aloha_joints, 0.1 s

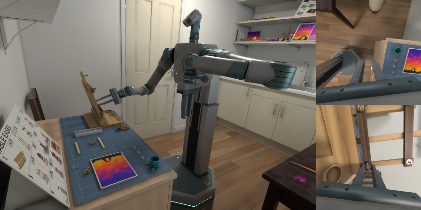R joints 4 39 -24 118 -15 -45 160, 657 -318 910, 96 0 -28, 27 -27 93, 25. L joints 74 77 -72 138 89 -94 -15, 394 375 1016, 0 0 -100, 97 26 0, 30. Torso joints 763. Base. Camera 950 983 1324, -51 -80 -31, -85 52 5
[1.284, 1.342, -1.252, 2.402, 1.554, -1.641, -0.261, 0.24, 0.070, 0.682, -0.413, 2.068, -0.255, -0.785, 2.784, 0.20, 0.763, 0.000, 0.000, 0.000]

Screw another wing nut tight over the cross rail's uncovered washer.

[1.282, 1.341, -1.253, 2.402, 1.552, -1.640, -0.261, 0.24, 0.068, 0.719, -0.418, 2.141, -0.162, -0.893, 2.652, 0.20, 0.764, 0.000, 0.000, 0.000]
